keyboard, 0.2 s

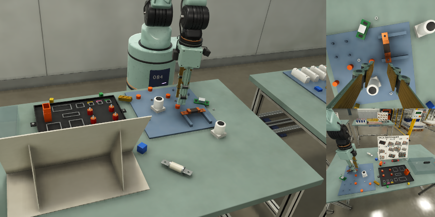R 146 725 1179, -2 100 1, 8 1 -100, 44. Base. Camera 1617, 5 56 83, 100 -10 0

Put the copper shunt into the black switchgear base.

> d35 f10 s4 q10 x1
